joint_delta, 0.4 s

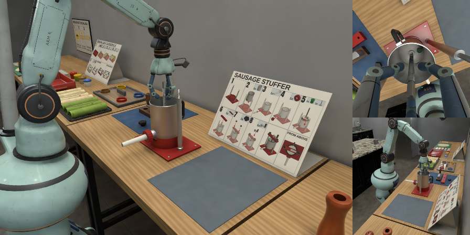R joints 9 7 110 2 54 139, 412 -63 216, 1 0 -100, -86 -51 -1, 35, tips 0 -25 146, 22 13 146, -22 13 146. Torso joints 277. Base. Camera -196 -913 566, 57 72 -40, 78 -62 -3

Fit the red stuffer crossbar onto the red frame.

R500471462499568503507t500493500i506504500m494504500 B500500500
